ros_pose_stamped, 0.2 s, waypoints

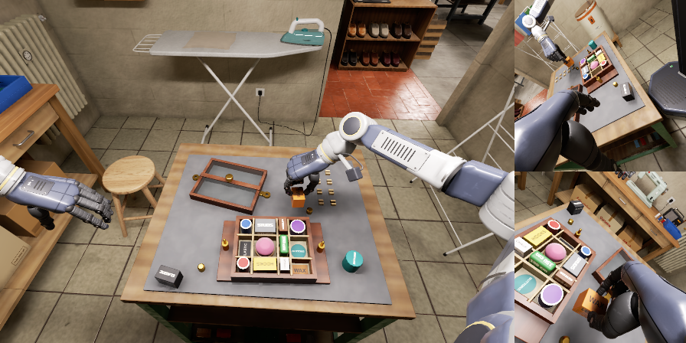R 531 -161 137, 0 -1 -100, 7 100 0, 16, tips 15 26 124, 16 69 125, 7 45 62, -10 42 56, -22 42 51. L 430 364 211, 0 0 -100, 3 100 0, 96, tips 15 12 123, 21 -106 124, 4 -106 125, -13 -107 122, -28 -104 102. Base. Camera 113 -6 697, 67 -6 -74, -9 -100 0
right_pose: {position: {x: 0.5306, y: -0.1610, z: 0.1371}, orientation: {x: 0.033, y: 0.999, z: -0.003, w: 0.001}}
right_gripper: {position: 0.0161}
right_thumb: {thumb_x: 0.0152, thumb_y: 0.0259, thumb_z: 0.1238}
right_index: {index_x: 0.0160, index_y: 0.0689, index_z: 0.1250}
right_middle: {middle_x: 0.0067, middle_y: 0.0451, middle_z: 0.0623}
right_ring: {ring_x: -0.0104, ring_y: 0.0425, ring_z: 0.0558}
right_little: {little_x: -0.0219, little_y: 0.0419, little_z: 0.0506}
left_pose: {position: {x: 0.4297, y: 0.3636, z: 0.2111}, orientation: {x: 0.014, y: 1.000, z: 0.000, w: 0.000}}
left_gripper: {position: 0.0960}
left_thumb: {thumb_x: 0.0150, thumb_y: 0.0120, thumb_z: 0.1231}
left_index: {index_x: 0.0211, index_y: -0.1057, index_z: 0.1242}
left_middle: {middle_x: 0.0040, middle_y: -0.1062, middle_z: 0.1253}
left_ring: {ring_x: -0.0125, ring_y: -0.1069, ring_z: 0.1215}
left_little: {little_x: -0.0281, little_y: -0.1044, little_z: 0.1022}
base: {forward: 0.0000, left: 0.0000, turn_left: 0.000}

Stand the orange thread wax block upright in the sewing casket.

right_pose: {position: {x: 0.5059, y: -0.1582, z: 0.1375}, orientation: {x: -0.084, y: 0.996, z: -0.003, w: 0.001}}
right_gripper: {position: 0.0006}
right_thumb: {thumb_x: 0.0161, thumb_y: 0.0373, thumb_z: 0.1210}
right_index: {index_x: 0.0172, index_y: 0.0573, index_z: 0.1221}
right_middle: {middle_x: 0.0067, middle_y: 0.0451, middle_z: 0.0622}
right_ring: {ring_x: -0.0106, ring_y: 0.0427, ring_z: 0.0556}
right_little: {little_x: -0.0214, little_y: 0.0419, little_z: 0.0504}
left_pose: {position: {x: 0.4296, y: 0.3636, z: 0.2114}, orientation: {x: 0.015, y: 1.000, z: 0.000, w: 0.001}}
